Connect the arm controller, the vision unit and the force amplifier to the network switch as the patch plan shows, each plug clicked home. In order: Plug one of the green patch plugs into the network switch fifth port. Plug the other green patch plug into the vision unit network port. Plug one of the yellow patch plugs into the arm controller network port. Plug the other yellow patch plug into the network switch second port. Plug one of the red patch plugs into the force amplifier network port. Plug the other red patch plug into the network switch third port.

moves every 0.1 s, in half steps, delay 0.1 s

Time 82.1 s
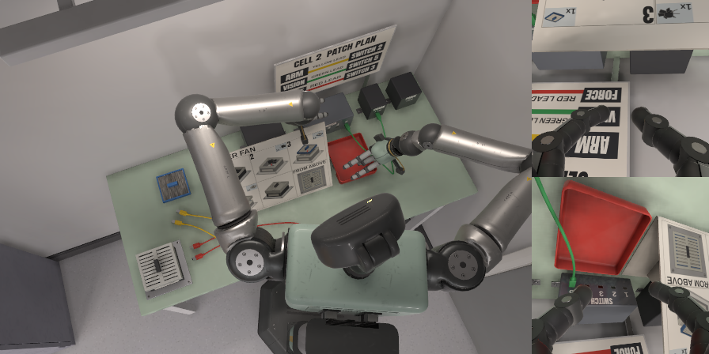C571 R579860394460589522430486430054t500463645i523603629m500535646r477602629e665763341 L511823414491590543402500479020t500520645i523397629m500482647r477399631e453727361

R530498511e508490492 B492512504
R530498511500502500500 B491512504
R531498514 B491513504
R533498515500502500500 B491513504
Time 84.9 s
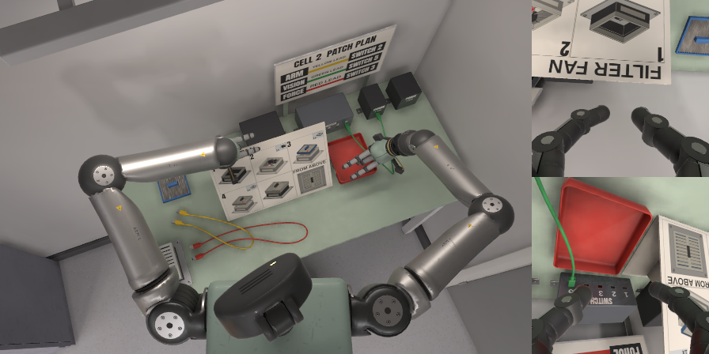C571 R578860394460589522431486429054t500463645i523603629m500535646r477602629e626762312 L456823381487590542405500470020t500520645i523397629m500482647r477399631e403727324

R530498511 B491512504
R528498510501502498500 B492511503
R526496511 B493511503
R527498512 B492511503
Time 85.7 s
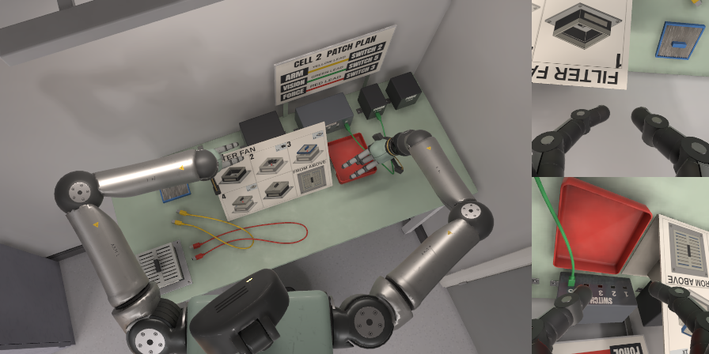C571 R578860394460589522431486429054t500463645i523603629m500535646r477602629e614762309 L444822373486590542405500468020t500520645i523397629m500482647r477399631e392727315

R521498507500502500500 B494509503
R519498506 B495508503
R518498508 B495508502
R516498507 B494507502
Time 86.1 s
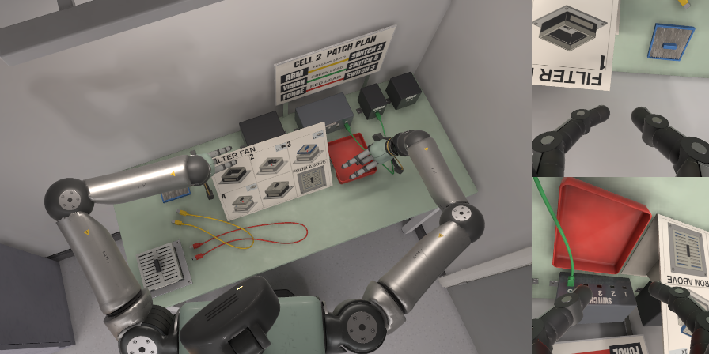C571 R578860394460589522431486429054t500463645i523603629m500535646r477602629e609763308 L439822370485590542406500467020t500520645i523397629m500482647r477399631e388727312

R515498505 B495507502
R514496502501502498500 B496506502
R514496504 B496506502
R511498505 B496505502
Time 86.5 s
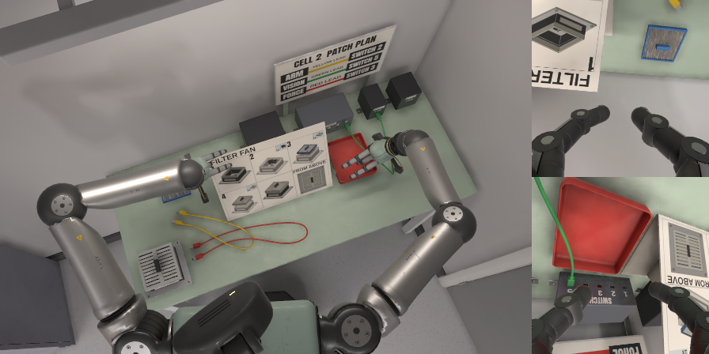C571 R578860394460589522430486429054t500463645i523603629m500535646r477602629e605763307 L436822367485590542406500467020t500520645i523397629m500482647r477399631e385727309

R510498502 B496505501
R508496501 B497504501
R508496501 B497504501
R505498502 B498503501
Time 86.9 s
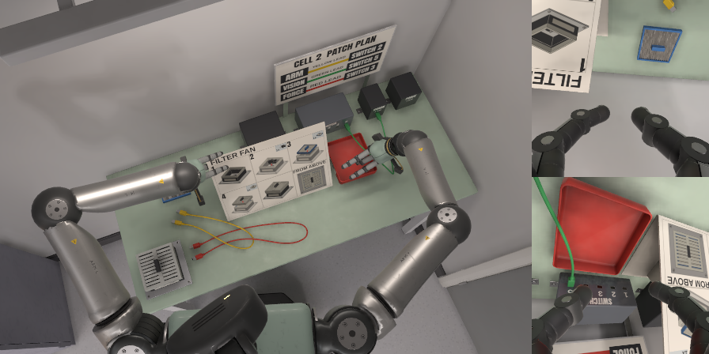C571 R578860394460589522431486429054t500463645i523603629m500535646r477602629e602763307 L433822365485590541406500466020t500520645i523397629m500482647r477399631e383727307

R504498502 B498503501
R502496501
R501498498 B499501500
R501498498
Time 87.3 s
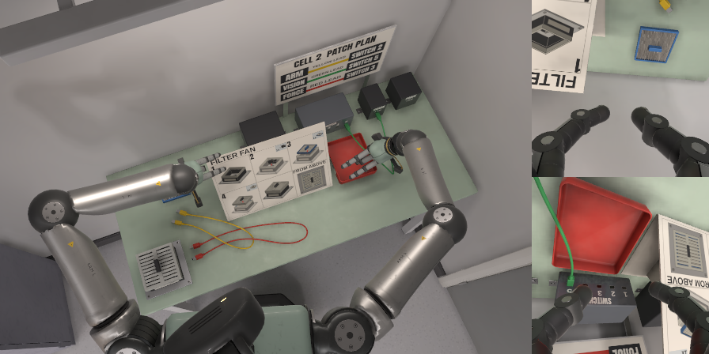C571 R577860394460589521431486429054t500463645i523603629m500535646r477602629e601763307 L432823365485590541406500466020t500520645i523397629m500482647r477399631e382727306

hold
hold
hold
L490520489499496497500t500498500m500502500r500498498
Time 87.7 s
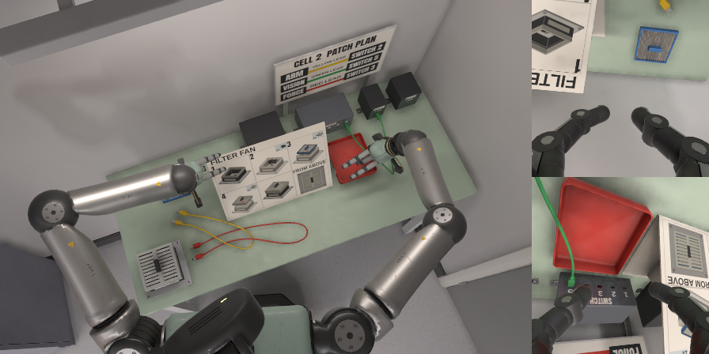C571 R578860394460589521431486429054t500463645i523603629m500535646r477602629e601763307 L432823364485590541406500466020t500520645i523397629m500482647r477399631e382727306

L482544481498494495500t500499500m500501500
L475566473495490491500t500492498i500501501m500512496r500500499
L470580469494488489500t500499500i500500499m500501500r500498498
L467588466494486489500t500498499m500503499e469554501
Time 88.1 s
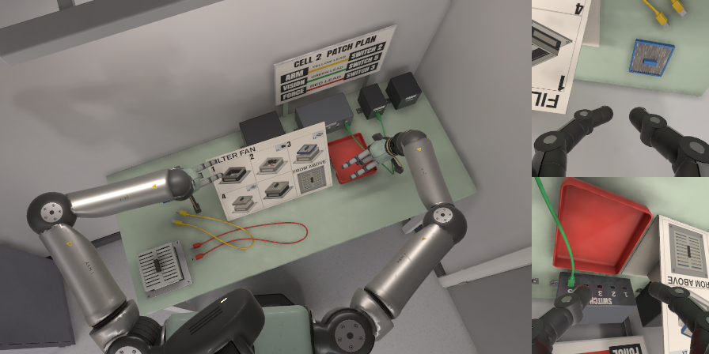C571 R578860394460589521431486429054t500463645i523603629m500535646r477602629e601763307 L427836359487592537409504459010t500516644i523398630m500489645r477401632e376736306

L465592465496486489500t500490496i500502501m500513494r500499499e470552498
L463594466495488491500t500500501i500498498m500499501r500497497
L461592470497488492500t500498500m500502500
L459590473498488495500t500504502m500492504e462578487
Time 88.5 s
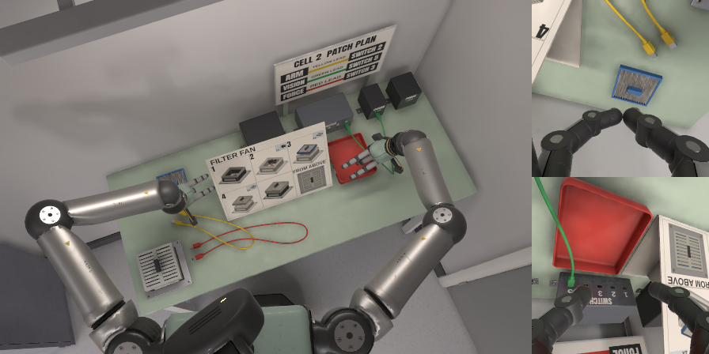C571 R578860394460589522431486429054t500463645i523603629m500535646r477602629e601764307 L420857352490594533414508450004t500513644i523402633m500491644r477402633e369748305

L458592477496486498500i500497498e475580493
L463588479494478499500e498562505
L475578482491472500500i500496496
L484566486490466502500i500497497
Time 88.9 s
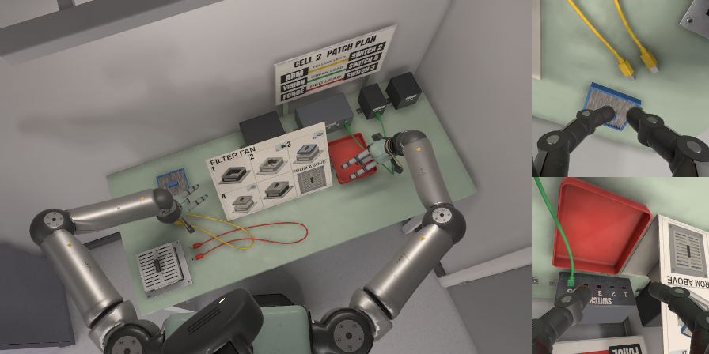C571 R577860394460589522431486429054t500463645i523603629m500535646r477602629e601764307 L412877348486595527423506437011t500515645i523400631m500487647r477402633e367762306

L491554490490466502500
L493548490490466502500
L493544490490466502500
L495542491488466501500
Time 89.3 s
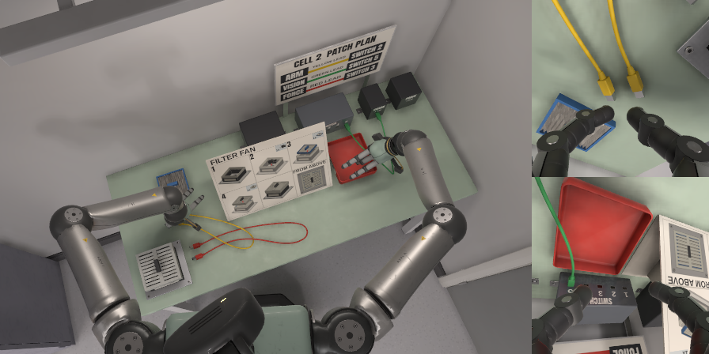C571 R578860394460589521431486429054t500463645i523603629m500535646r477602629e601764307 L410888346479597515442500419011t500515645i523397629m500486647r477402633e373771310

L494538493491470500500
L495522496496482500500
hold
hold
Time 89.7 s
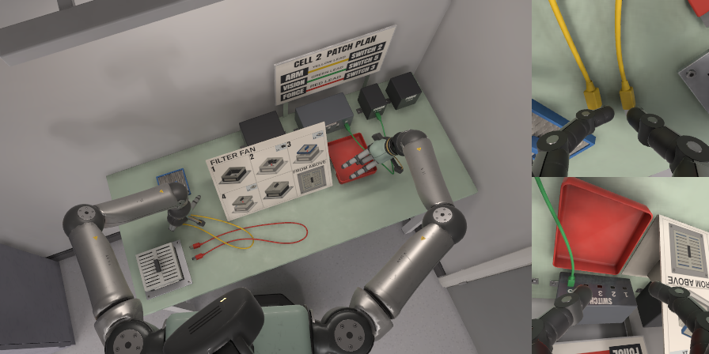C571 R578860394460589521431486429054t500463645i523603629m500535646r477602629e601764307 L410893345476597507454496411011t500515645i523397629m500486647r477402633e377775312

hold
hold
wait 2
L496498498
L496498498
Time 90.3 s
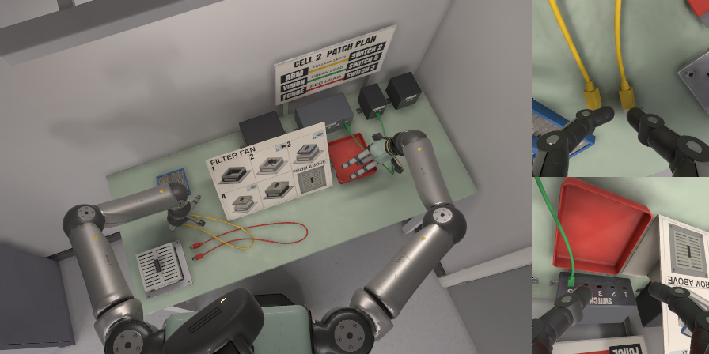C571 R578860394460589521431486429054t500463645i523603629m500535646r477602629e601764307 L410893345476597507454496411011t500515645i523397629m500486647r477402633e376775312

hold
hold
L493512495507500510500t500504500m500496500
L489524491512500516500t500505500m500495500e530514516
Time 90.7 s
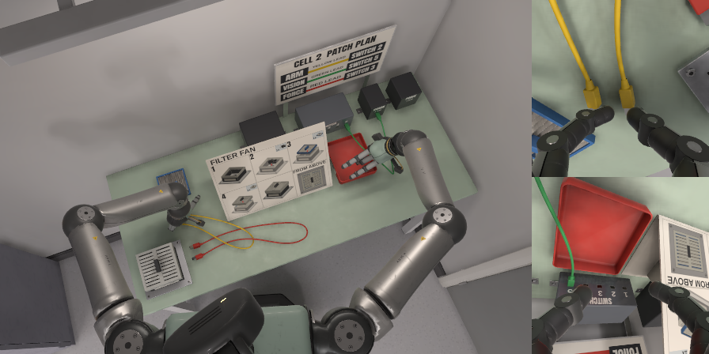C571 R578860394460589522431486429054t500463645i523603629m500535646r477602629e601764307 L409894345474596509454496411013t500516645i523397629m500486647r477402633e377776312

L493528490510502513500e527518512
L499526497
L499528497
L497524497e502524496
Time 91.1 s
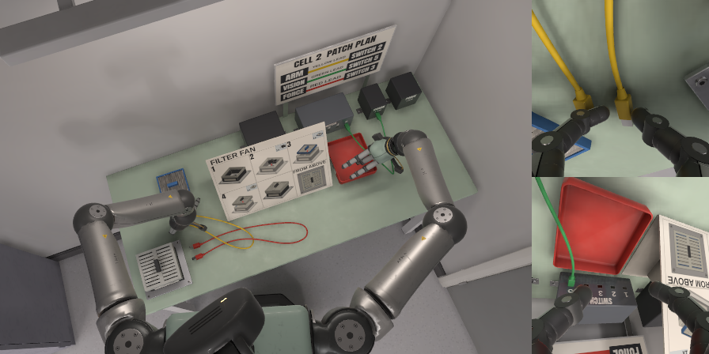C571 R578860394460589522431486429054t500463645i523603629m500535646r477602629e601763307 L408900345468594513454497411020t500520645i523397629m500482647r477402633e382780314

L496512498e500518496
L497506497
Lt500497501m500502501
Lt500496501m500503501
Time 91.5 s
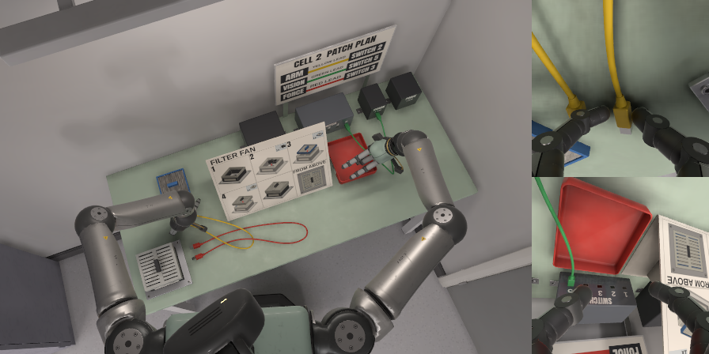C571 R578860394460589522431486429054t500463645i523603629m500535646r477602629e601763307 L408901345468594514453497412020t500520645i523397629m500483646r477402633e381782313

Lm500504500
Lt500494500m500505500
Lt500494499m500505500
Lt500494499m500505500
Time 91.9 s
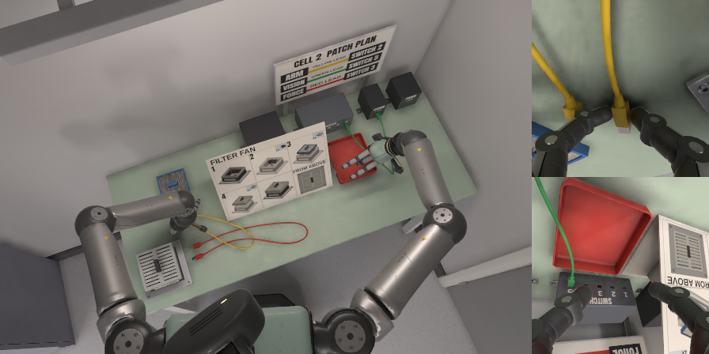C571 R578860394460589522431486429054t500463645i523603629m500535646r477602629e601763307 L408901344468594513453497412014t500518646i523397629m500486647r477402633e381782313

Lt500495498i500501501m500506498
Lt500487495i500505504m500517492r500499499
Lt500479490i500506505m500528484r500502501
Lt500477489i500506505m500529483r500505504
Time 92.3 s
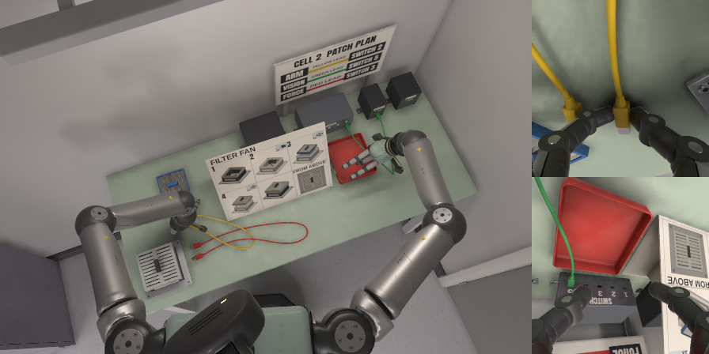C571 R578860394460589521431486429054t500463645i523603629m500535646r477602629e601764307 L408901344468594513453496412009t500516645i523401632m500489645r477404635e381782313

L500500500t500478490i500506505r500505504
L500486500i500506505m500527485r500503502
L498472499i500507505r500502502
L499466497t500484493i500507504m500521490r500502501
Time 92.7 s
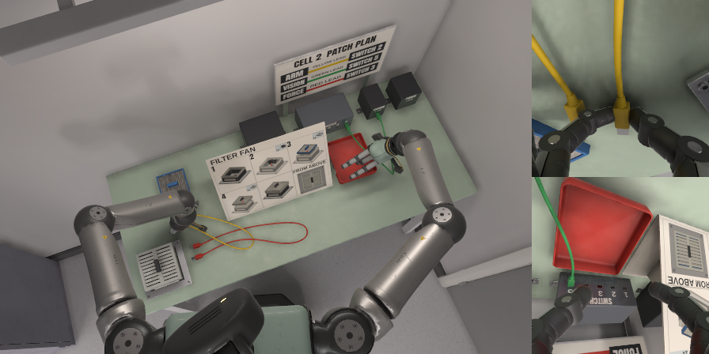C571 R578860395460589521431486429054t500463645i523603629m500535646r477602629e601763307 L408899345468594513454497412008t500515644i523408638m500489645r477409639e380780313

L499466497t500490497i500507504m500512496r500503502
L499468497i500507504r500502501
L499476497i500507504m500512495
Lt500490496i500506503m500513494r500497498
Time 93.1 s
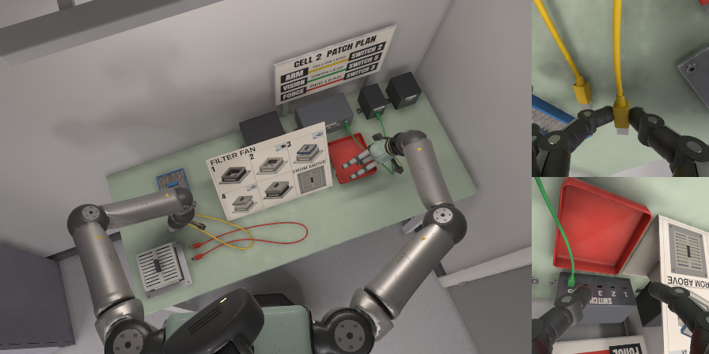C571 R578860394460589522431486429054t500463645i523603629m500535646r477602629e601763307 L408892344469594514454497411010t500516645i523417643m500488646r477415643e378777313

L498498499
Li500503501
hold
hold
hold
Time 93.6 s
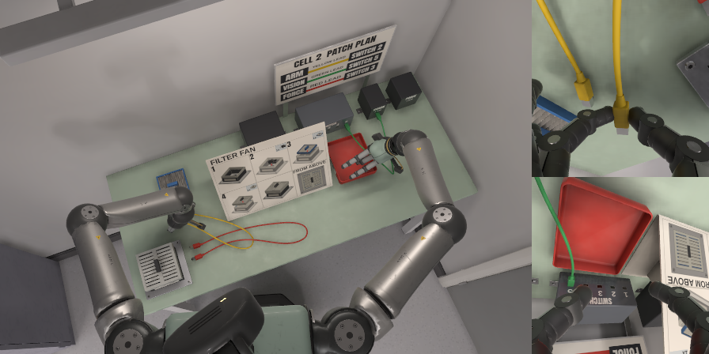C571 R578860394460589521431486429054t500463645i523603629m500535646r477602629e601763307 L408892345469594514454497411010t500516645i523422645m500488646r477414642e378777313

hold
L514484489500506500500
L533468480502514501500t500489496i500501500m500515494
L552454473502520501500t500489495e520474515
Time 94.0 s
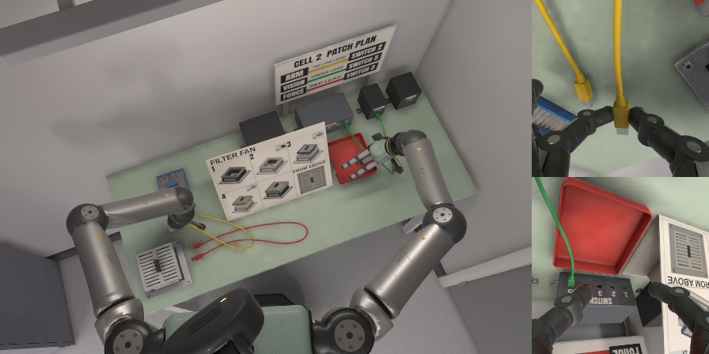C571 R578860394460589521431486429054t500463645i523603629m500535646r477602629e601763307 L410890343469594515451497413010t500516645i523422645m500488646r477414642e379775313

L566444464502524501500m500515493e530470520
L572438460502528501500t500488494m500517492e538462523
L575436459502530501500t500486494m500521490e555446529
L577436460502530501500t500483493m500524488e574432531
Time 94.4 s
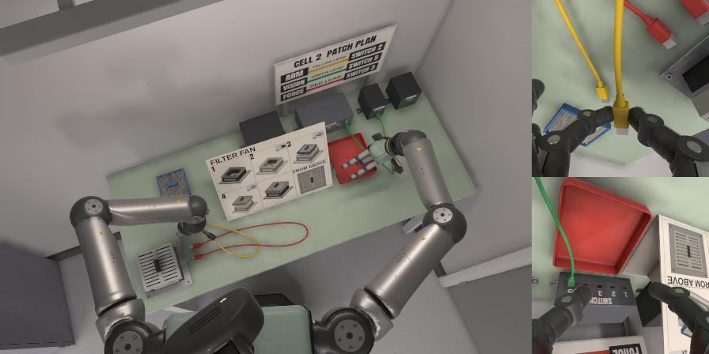C571 R578860394460589522431486429054t500463645i523603629m500535646r477602629e601763307 L425878336473594522435499424009t500515644i523423645m500488646r477414642e388766318

L574436461502530501500t500481491m500527485e581426525
L576434462502532501500t500479490m500530483e589418517
L575434463502532501500t500477488m500533480e581424510
L576436468502534501500t500482491i500501501m500526486r500498499e586422499
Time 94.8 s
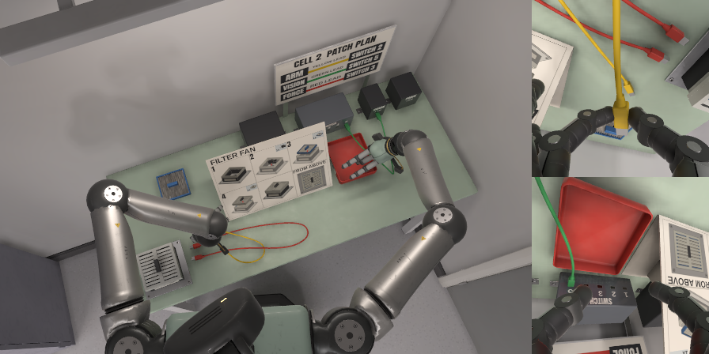C571 R578860394460589521431486429054t500463645i523603629m500535646r477602629e601763307 L443863329478593530418500442008t500515644i523423645m500489645r477414642e406748322

L574438472504536502500t500485493m500521489e578428493
L570438474504538502500t500489496m500516493r500499499e560438487
L569440478504538500500t500490496m500515494e558432478
L566444484504536500500e553436475
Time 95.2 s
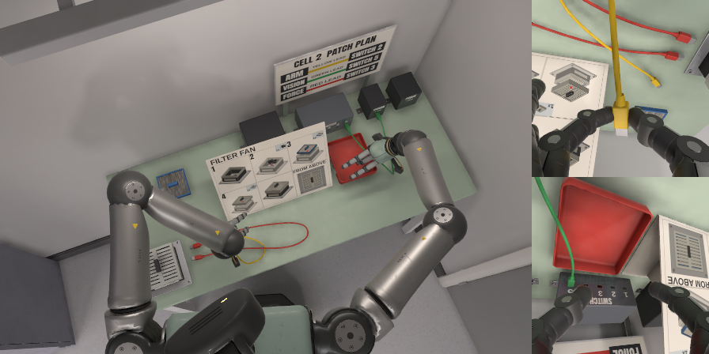C571 R578860394460589521431486429054t500463645i523603629m500535646r477602629e601763307 L459850323486592538406500466009t500515645i523424646m500488646r477413641e422732319

L564446485506536501500i500499500r500502501e536452479
L562446488506536501500e522464481
L559448491506536501500r500503502e509466484
L558448493505538498500e503472484
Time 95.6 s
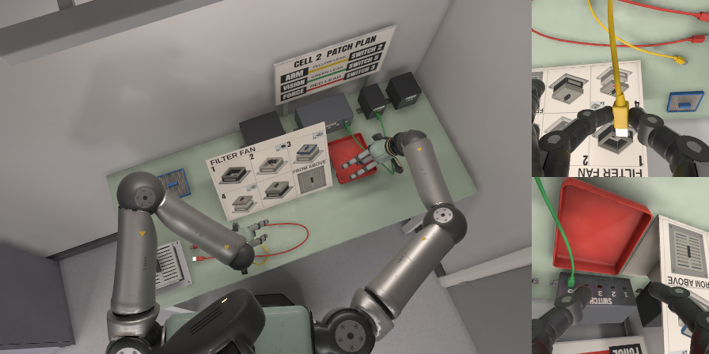C571 R578860394460589521431486429054t500463645i523603629m500535646r477602629e601763307 L474838321497590544400500493009t500515645i523422646m500488646r477414642e429723314

L558450493505538498500e500472485
L558450493507536499500t500488495m500517492e499476487
L559450491507536499500r500499499e495478487
L559450491506536496500t500490496m500516493e488482488
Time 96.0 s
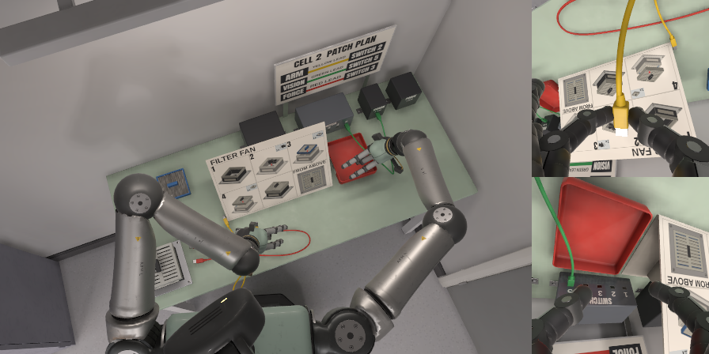C571 R578860394460589521431486429054t500463645i523603629m500535646r477602629e601764307 L488827320510588547402500521009t500515645i523422646m500488646r477416643e429717311

L558448493506536496500t500488495m500517492r500500499e480496500
L555446494506536496500t500486494m500521490r500502501
L553444495506536496500t500487495m500519491r500504502
L550438496509536495500t500486494m500521490r500505502
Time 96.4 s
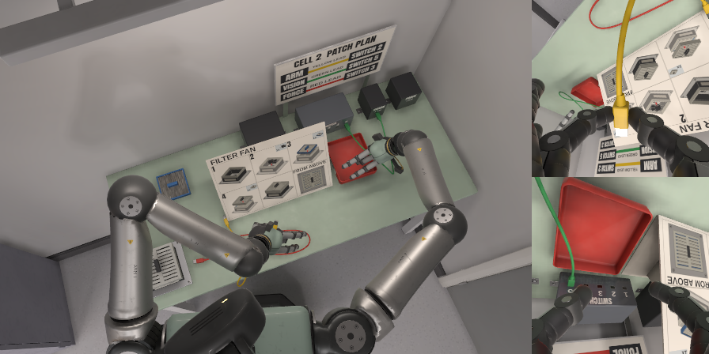C571 R578860394460589521431486429054t500463645i523603629m500535646r477602629e601763307 L501816319524586546412500547009t500515645i523422646m500488646r477417643e425714310

L548432495510536493500t500484492m500524487r500503501
L543422497511534490500t500481491m500527485r500503501
L536416498512532488500t500479490m500530483e448488488
L524410500512530488500t500477488m500533480e443488486
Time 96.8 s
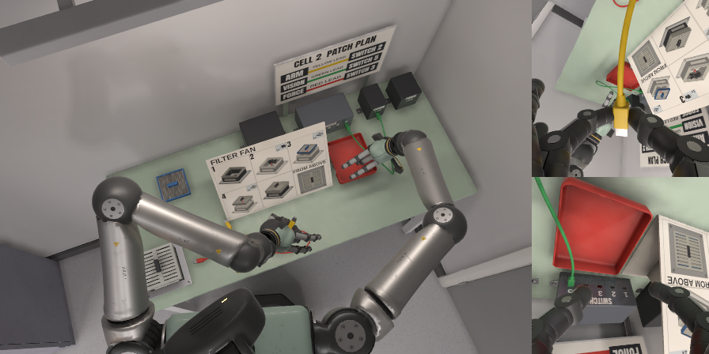C571 R578860394460589521431486429054t500463645i523603629m500535646r477602629e601764307 L512801319541581543427500569008t500515644i523422646m500489646r477421644e417711307

L516408503513526486500t500479490m500530483r500501501e438492488
L507408503511520485500t500478489m500531481e436498487
L500408504511518485500t500480490m500530483e435500484
L498406505512518483500t500485494i500501500m500522489r500502501e433504483
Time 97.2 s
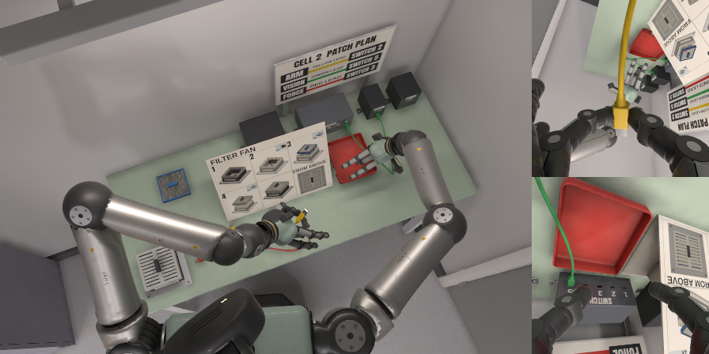C571 R578860394460589521431486429054t500463645i523603629m500535646r477602629e601764307 L516781320556572541441500581008t500515644i523422646m500489645r477422645e403709303

L497406507510516483500t500490496m500515493e437508485
L496410505510514483500r500501500e445512486
L496414505509514484500e452512490
L497432503508512488500e464512493
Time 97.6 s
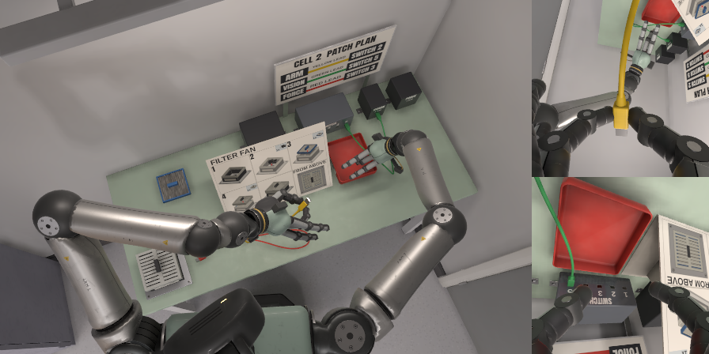C571 R578860394460589521431486429054t500463645i523603629m500535646r477602629e601764307 L516761322569561539451500587009t500515645i523424646m500488646r477424646e390711299

L497450503505508489500e474510495
L498472499502504495500e487508501
L499488497501502498500e497506503
Le498504504
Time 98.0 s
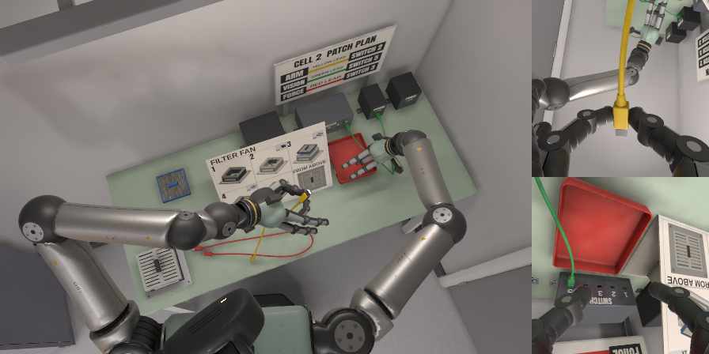C571 R578860394460589521431486429054t500463645i523603629m500535646r477602629e601764307 L516751323574556537456500590009t500515645i523424646m500488646r477423646e387712298

L497500497
hold
hold
hold
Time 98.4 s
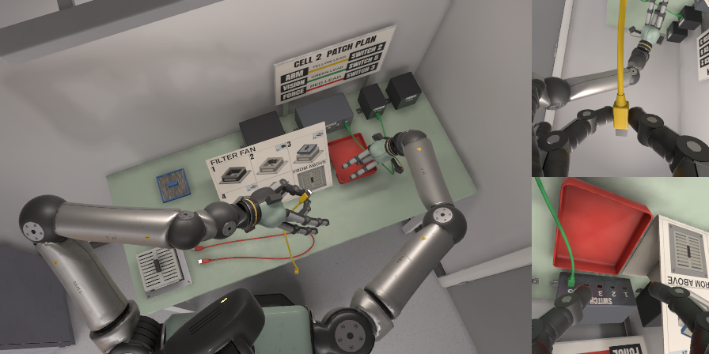C571 R578860394460589521431486429054t500463645i523603629m500535646r477602629e601763307 L516752323574556536456500590009t500515645i523424646m500488646r477423646e387712298

hold
hold
hold
hold
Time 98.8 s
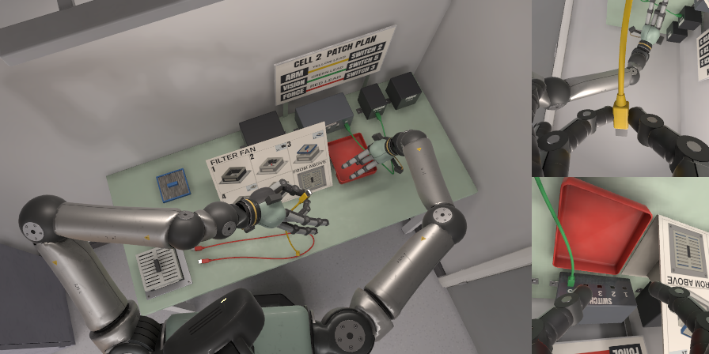C571 R578860394460589521431486429054t500463645i523603629m500535646r477602629e601763307 L516752323574556536456500590009t500515645i523424646m500488646r477423646e387712298

hold
hold
hold
hold
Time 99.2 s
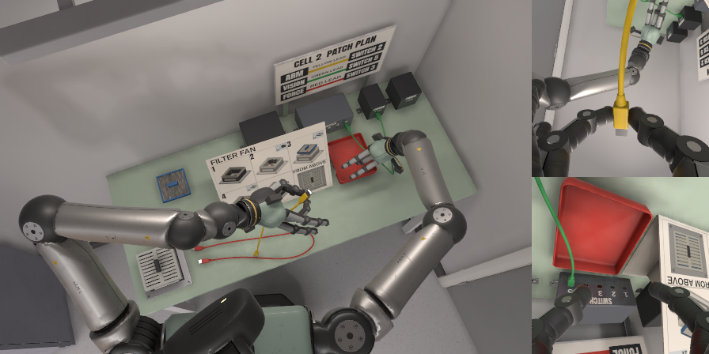C571 R578860394460589521431486429054t500463645i523603629m500535646r477602629e601763307 L516752323574556536456500590009t500515645i523424646m500488646r477423646e387712298

hold
hold
hold
hold
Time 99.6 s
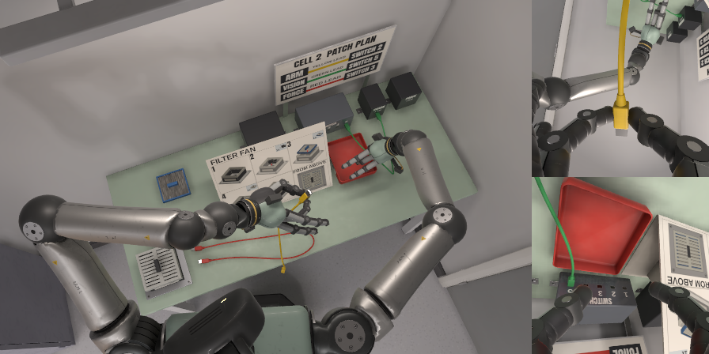C571 R578860394460589521431486429054t500463645i523603629m500535646r477602629e601763307 L516752323574556536456500590009t500515645i523424646m500488646r477423646e387712298

hold
hold
hold
hold
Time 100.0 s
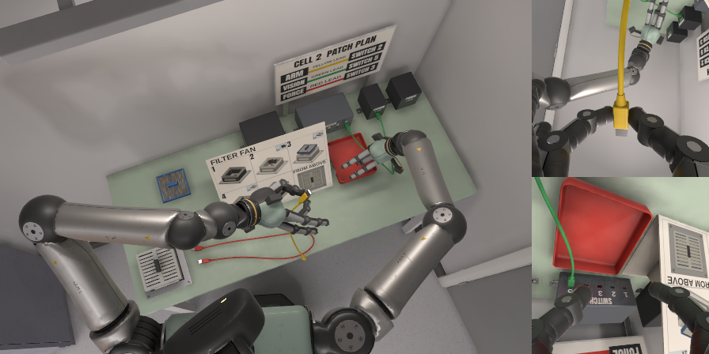C571 R578860394460589521431486429054t500463645i523603629m500535646r477602629e601763307 L516752323574556536456500590009t500515645i523424646m500488646r477423646e387712298

hold
hold
hold
hold
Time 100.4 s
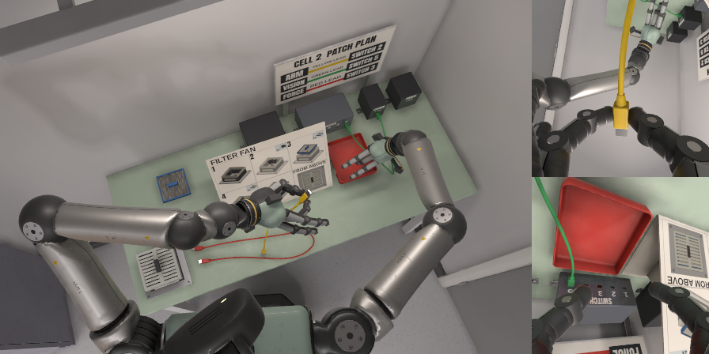C571 R578860394460589521431486429054t500463645i523603629m500535646r477602629e601763307 L516752323574556536456500590009t500515645i523424646m500488646r477423646e387712298

hold
hold
hold
hold
